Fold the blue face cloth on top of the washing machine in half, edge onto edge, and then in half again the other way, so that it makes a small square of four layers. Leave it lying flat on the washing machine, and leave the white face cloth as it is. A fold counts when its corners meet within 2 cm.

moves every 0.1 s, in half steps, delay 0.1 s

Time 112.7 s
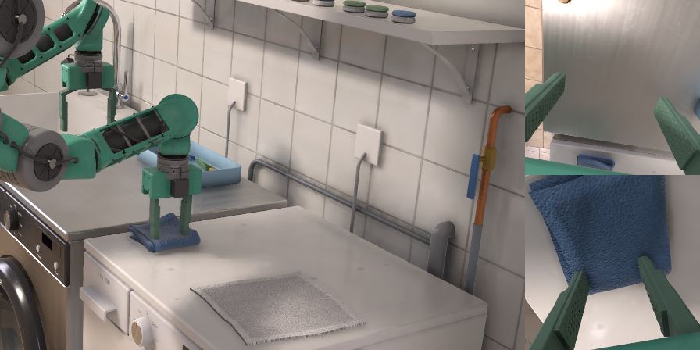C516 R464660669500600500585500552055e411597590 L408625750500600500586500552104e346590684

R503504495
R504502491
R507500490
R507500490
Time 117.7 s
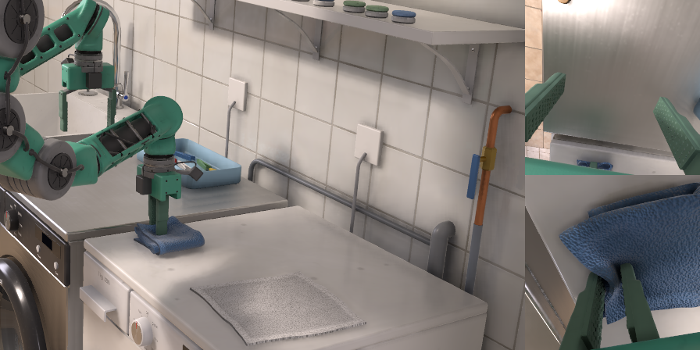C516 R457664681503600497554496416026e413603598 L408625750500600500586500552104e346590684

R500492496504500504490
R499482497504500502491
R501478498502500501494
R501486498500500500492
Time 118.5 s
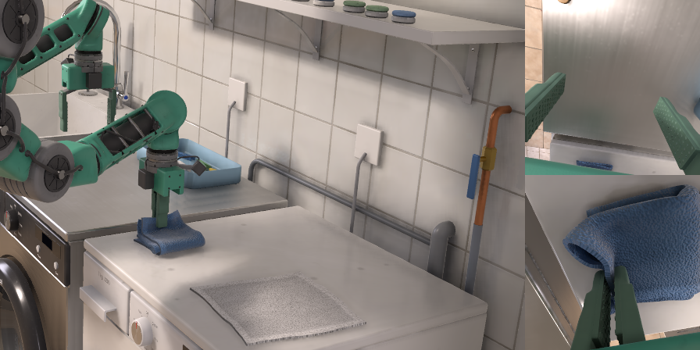C516 R458660679500600500555500416007e413603596 L408625750500600500586500552104e346590684

hold
hold
hold
hold
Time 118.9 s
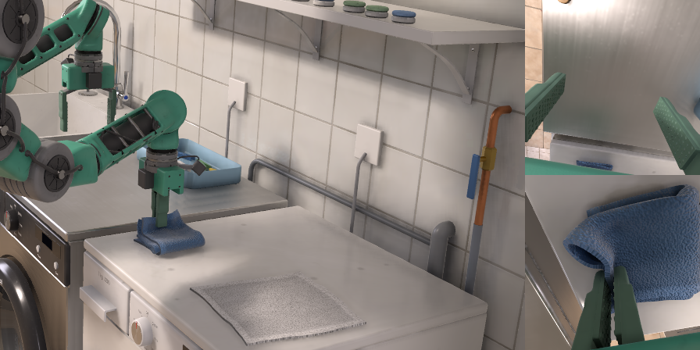C516 R458660679500600500555500416006e413603596 L408625750500600500586500552104e346590684

R504488493495500497500
R511474483491500496500
R517464475488500492500
R521466466488500492500
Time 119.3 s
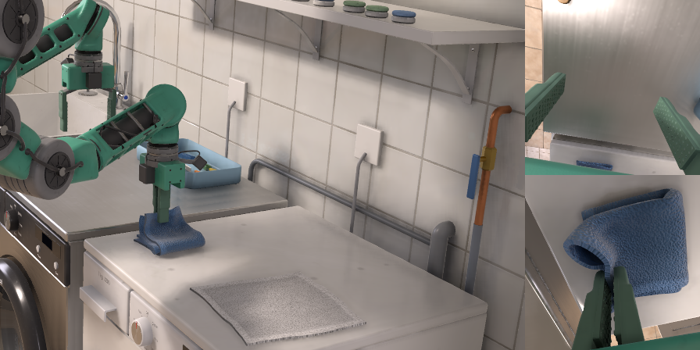C516 R459656677503600496555495417006e413602597 L408625750500600500586500552104e346590684

R526472461488500492500
R528482456487500494500e499482493 Le500502500
R528494456487500494500
R525502463490500493500
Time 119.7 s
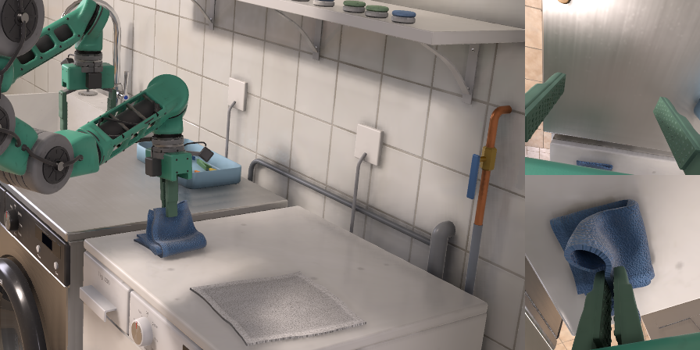C516 R466651667509599487554484418006e413598595 L408625750500600500586500552104e346590684

R513506478
hold
R502500501498500499500
hold
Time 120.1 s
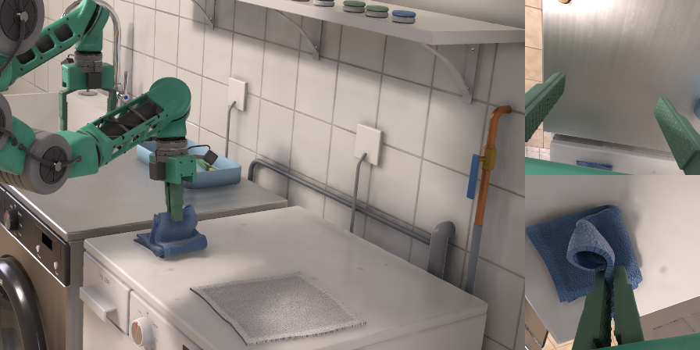C516 R467652665510598485554482418006e412599594 L408625750500600500586500552104e346590684

R500500500
hold
R496502503493500496500
R493504510488500492500
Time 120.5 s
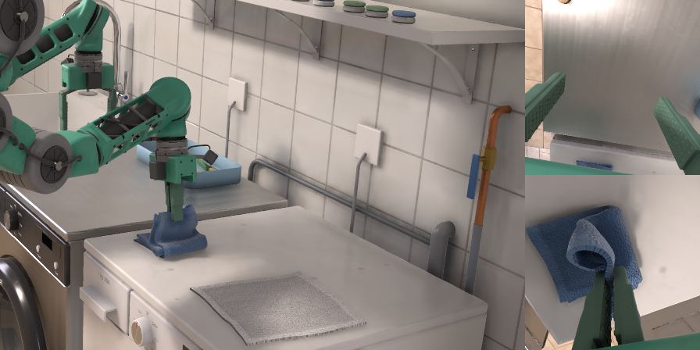C516 R467652665511598484554481418006e413599594 L408625750500600500586500552104e346590684

R488508521483500489500
R483514525481500488500
R481520529485500490500
R482526527492500494500
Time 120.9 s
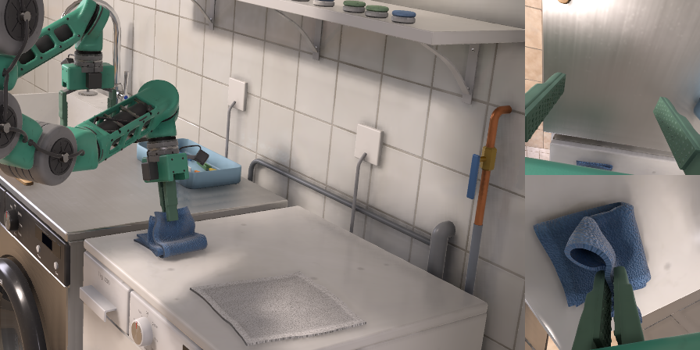C516 R465654669518594472552467421006e413597600 L408625750500600500586500552104e346590684

R486528524502500501500
R488530521512500508500
R490528515521500512500
R493526510524500514500
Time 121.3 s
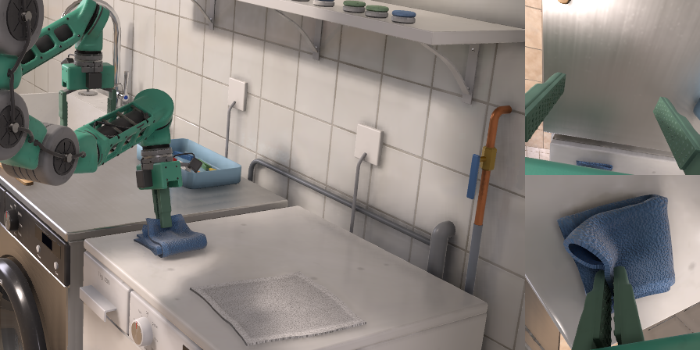C516 R461660674515596476553471420006e414598603 L408625750500600500586500552104e346590684

R495522506522500513500
R495516506522500513500
R496510503515500510500
hold
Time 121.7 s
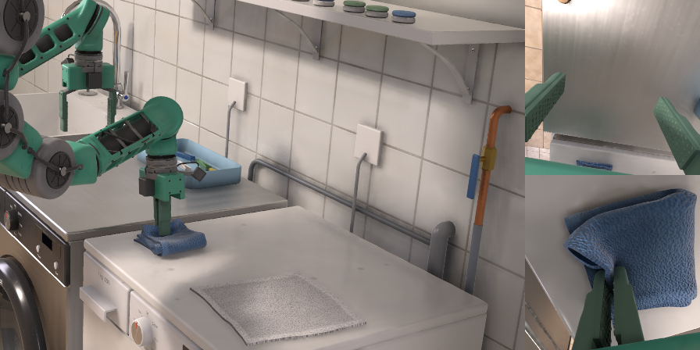C516 R460664676506599492555490417006e413602598 L408625750500600500586500552104e346590684

hold
R497506501499500502513
R497504501499500502527
R495502506
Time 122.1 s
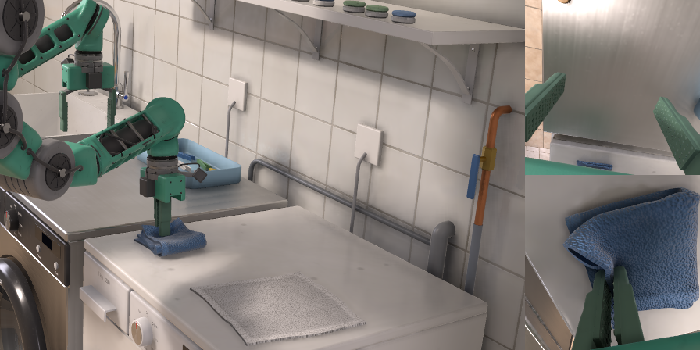C516 R460664676505600492555491417006e413602597 L408625750500600500586500552104e346590684

R491502509502500501540
R490500511
R492496512502500501500
R492492512504500502500
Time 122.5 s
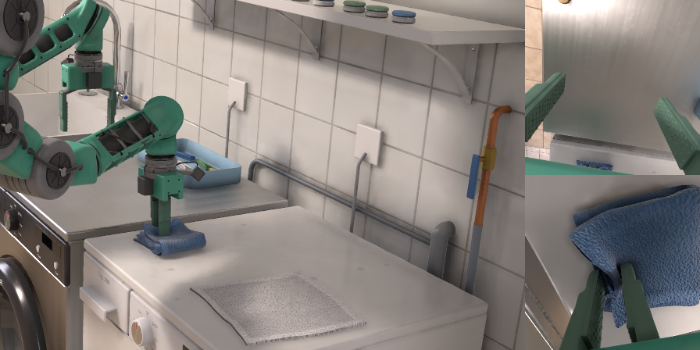C516 R459663678504600493555492417028e413602598 L408625750500600500586500552104e346590684

R492488512504500504500
R494476508508500506500
R497464505510500507504
R499458502507500504500
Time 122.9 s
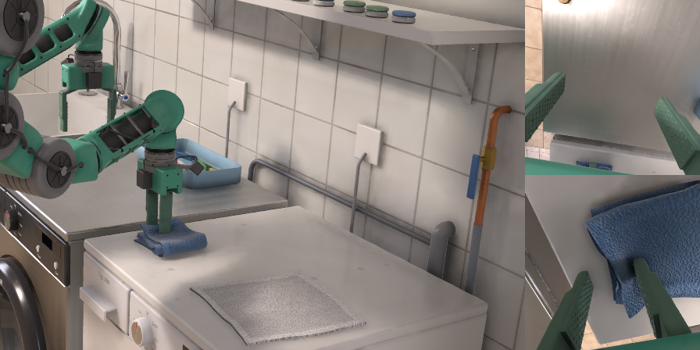C516 R457659680501600498555497416046e413602598 L408625750500600500586500552104e346590684

R500462500504496502536
R500470500502478501500
R502478501500456500500
R503482499498430499500
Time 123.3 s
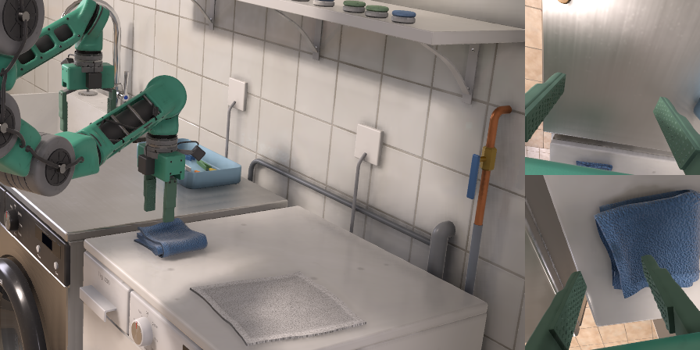C516 R457652680500600500568500426072e413600597 L408625750500600500586500552104e346590684

R502480501500408500500
R502484501500394500500
R502486501500388500500
R502492501500390500500
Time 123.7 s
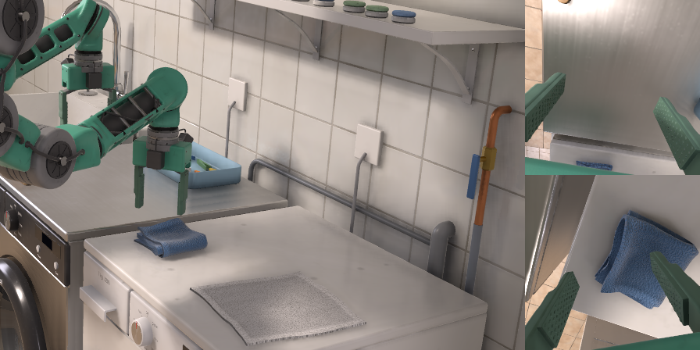C516 R458648680500600500598500481082e413598597 L408625750500600500586500552104e346590684

R502494501500398500500
R503498499500418500500
R503500499500438500500
R500502500500468500500
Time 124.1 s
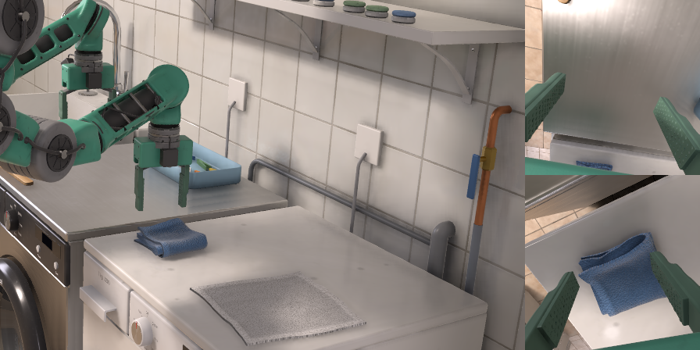C516 R458647680500600500588500547082e414595598 L408625750500600500586500552104e346590684

R500500500500490500500
hold
R500500500
R500504500500500500486
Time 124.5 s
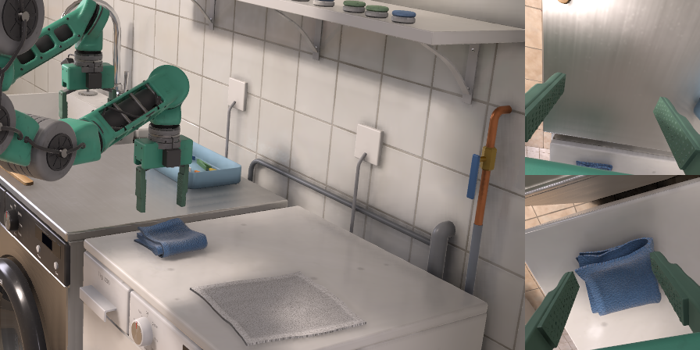C516 R458647680500600500584500555082e414594597 L408625750500600500586500552104e346590684

R503516490
R507530481
R508542479
R507544486
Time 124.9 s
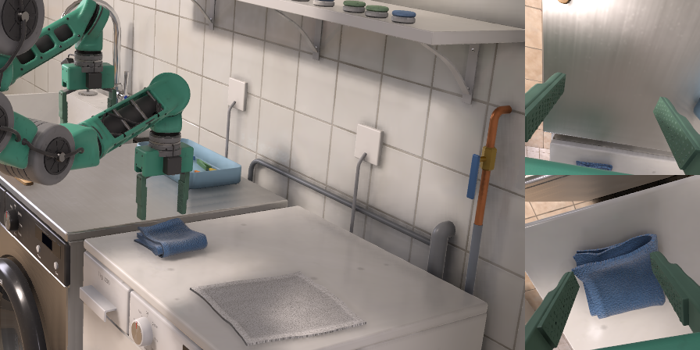C516 R460653677500600500583500555080e413596595 L408625750500600500586500552104e346590684

R502540496
R498532504
R496526507
R497520505
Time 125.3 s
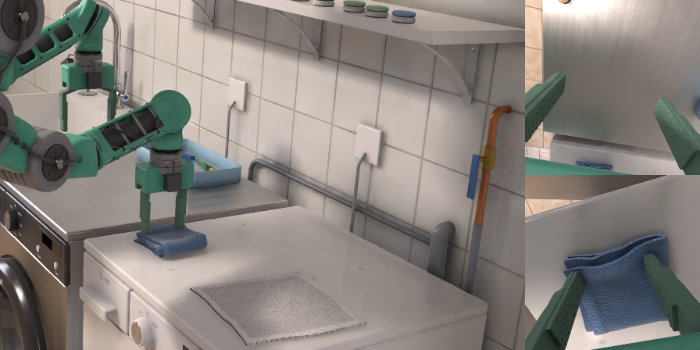C516 R460660677500600500584500555068e413598595 L408625750500600500586500552104e346590684

R498512504
hold
hold
hold
R499486497
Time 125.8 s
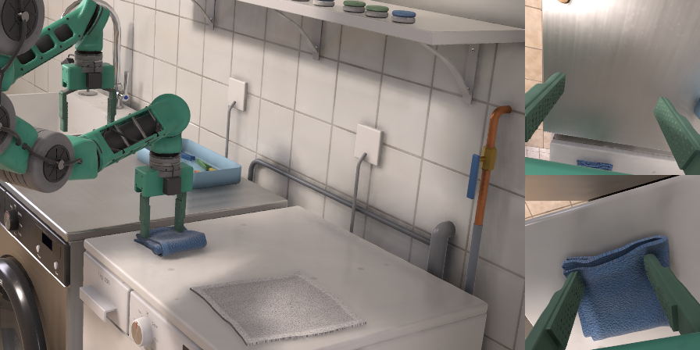C516 R459661678500600500584500555068e413599595 L408625750500600500586500552104e346590684

R498466499500500500536
R496454504
R492446512
R489428517
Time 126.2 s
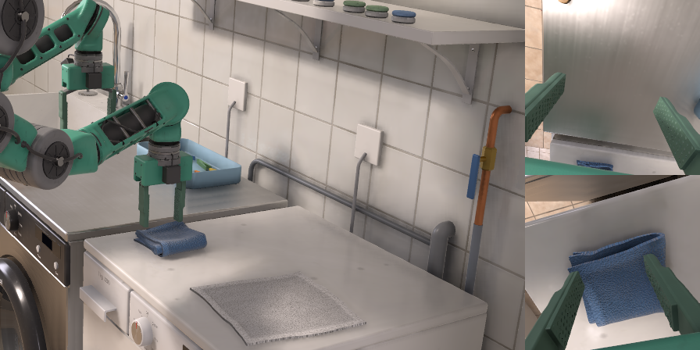C516 R459654678500600500583500555068e413597595 L408625750500600500586500552104e346590684

R487412522
R488418521
R491442513
R495472506
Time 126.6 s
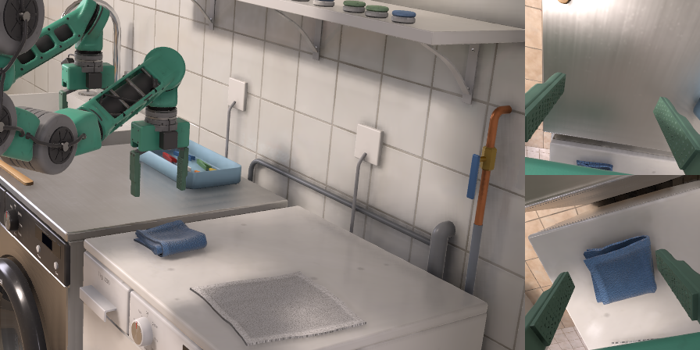C516 R456637683500600501583499555099e414592599 L408625750500600500586500552104e346590684

R497492501
hold
R500500500
R500502500500500500460
R498514495501500498460
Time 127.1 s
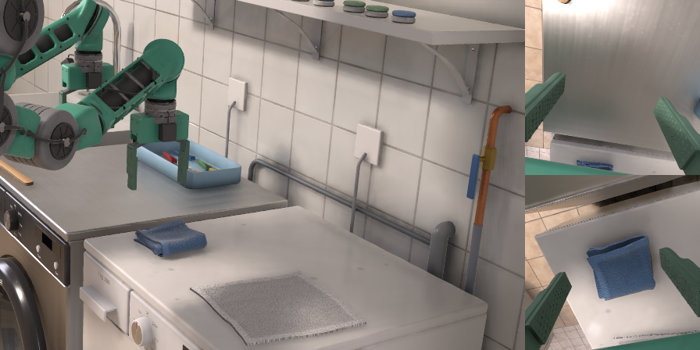C516 R456635683500600500584500555104e414591600 L408625750500600500586500552104e346590684

R496532489502500496460
R491552482503500495500
R490564479505500494500
R489566481504500496460
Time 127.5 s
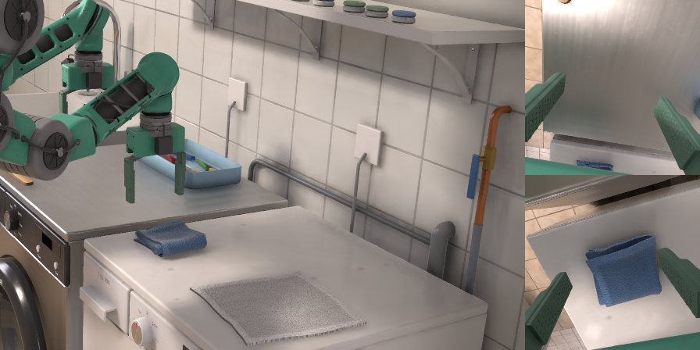C516 R455643680503600502583496555098e412594596 L408625750500600500586500552104e346590684

R492562485502500496460
R496552494501500498465
R499546497
R499538502
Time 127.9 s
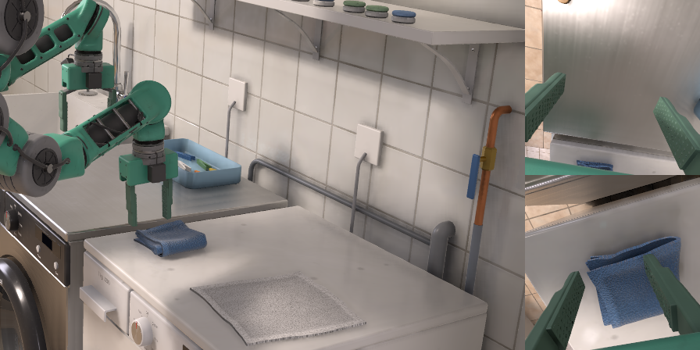C516 R453656678505600503583494555063e409599591 L408625750500600500586500552104e346590684

R500532504
R498526504
R499520502
hold
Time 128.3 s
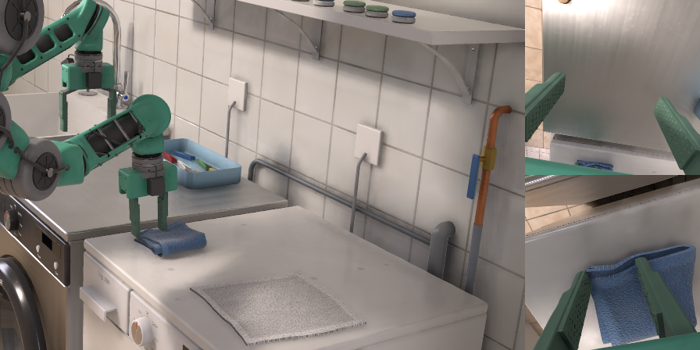C516 R453662678505600504583494555050e409601591 L408625750500600500586500552104e346590684

hold
R498504499
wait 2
R498484499
R498462499499500502540
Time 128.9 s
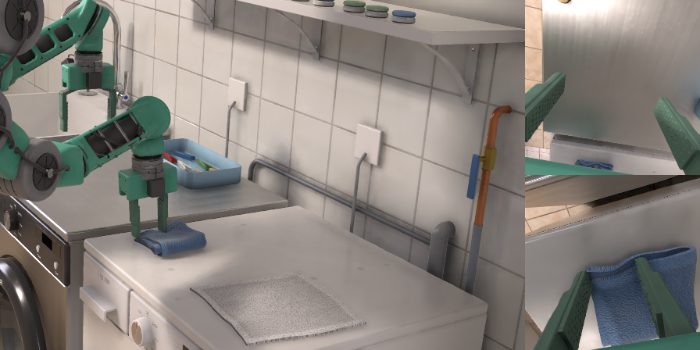C516 R453662678505600503583494555050e409601591 L408625750500600500586500552104e346590684

R500450504499500502540
R505444509498500504540
R506424514496500504540
R506408519495500506540
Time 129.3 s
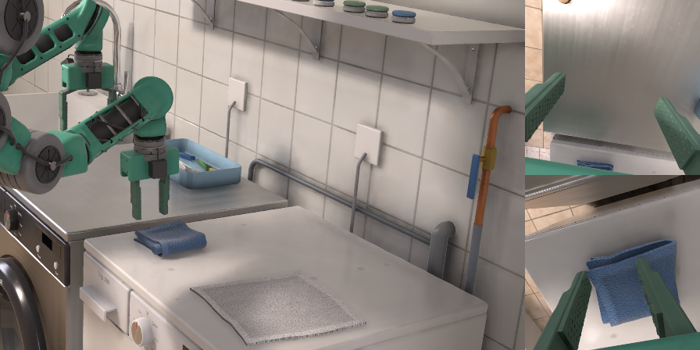C516 R453651679503600502584496555052e410599593 L408625750500600500586500552104e346590684

R505416518497500505540
R504442511498500504540
R501472503496500503532
R501488503
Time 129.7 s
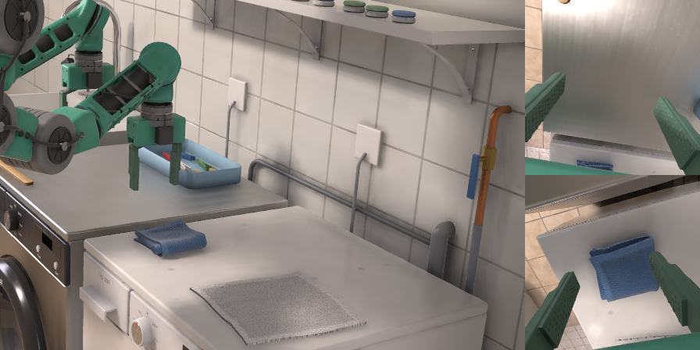C516 R454636682500600500584500555085e413592599 L408625750500600500586500552104e346590684

R500500500500500500500
hold
hold
hold
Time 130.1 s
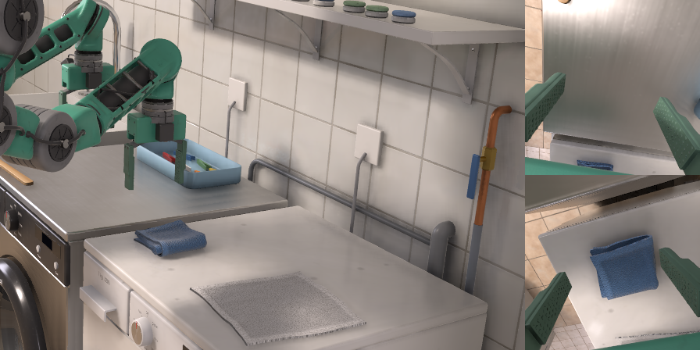C516 R454635682500600500584500555103e413591599 L408625750500600500586500552104e346590684

hold
hold
hold
hold
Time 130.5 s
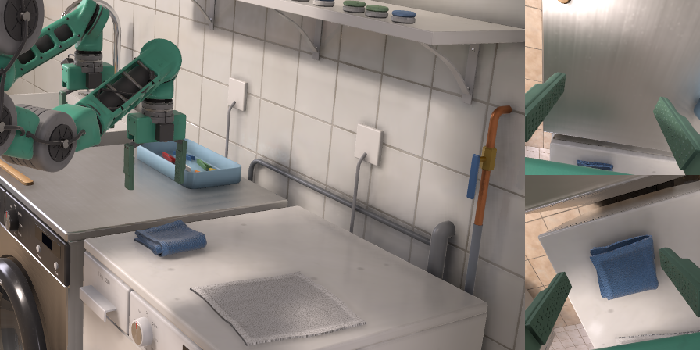C516 R454635682500600500584500555103e413591599 L408625750500600500586500552104e346590684

hold
hold
hold
hold
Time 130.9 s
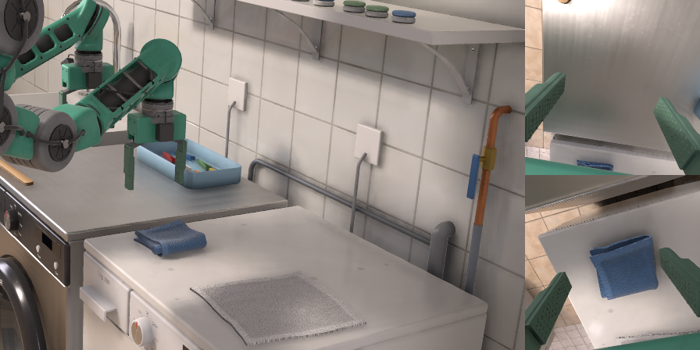C516 R454635682500600500584500555103e413591599 L408625750500600500586500552104e346590684

done
